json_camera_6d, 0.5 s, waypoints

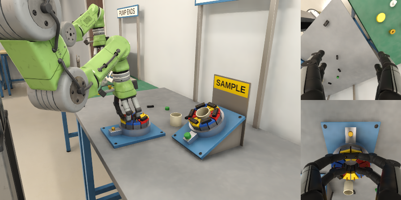R -79 68 833, 13 92 36, -48 -26 84, 29, tips 18 -22 131, 18 23 130, -18 19 129, -18 -19 129. L -241 -194 1202, 14 95 28, 19 -31 93, 126, tips 19 75 147, 18 -74 146, -18 -74 146, -18 74 147. Base. Camera 1263, -1 -95 -31
{"right": {"position": [-0.079, 0.068, 0.833], "rotation": [-0.866, 0.279, -0.414, -0.483, -0.259, 0.836], "gripper": 0.029, "thumb": [0.018, -0.022, 0.131], "index": [0.018, 0.023, 0.130], "middle": [-0.018, 0.019, 0.129], "ring": [-0.018, -0.019, 0.129]}, "left": {"position": [-0.241, -0.194, 1.202], "rotation": [-0.971, 0.080, 0.223, 0.189, -0.305, 0.933], "gripper": 0.126, "thumb": [0.019, 0.075, 0.147], "index": [0.018, -0.074, 0.146], "middle": [-0.018, -0.074, 0.146], "ring": [-0.018, 0.074, 0.147]}, "base": [0.000, 0.000, 0.000]}

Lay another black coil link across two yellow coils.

{"right": {"position": [-0.079, 0.068, 0.834], "rotation": [-0.866, 0.279, -0.414, -0.483, -0.260, 0.836], "gripper": 0.034, "thumb": [0.018, -0.025, 0.131], "index": [0.018, 0.026, 0.131], "middle": [-0.018, 0.022, 0.129], "ring": [-0.018, -0.022, 0.129]}, "left": {"position": [-0.265, -0.148, 1.182], "rotation": [-0.919, 0.079, 0.387, 0.350, -0.290, 0.891], "gripper": 0.098, "thumb": [0.019, 0.058, 0.147], "index": [0.018, -0.054, 0.147], "middle": [-0.018, -0.054, 0.147], "ring": [-0.018, 0.056, 0.147]}, "base": [0.000, 0.000, 0.000]}
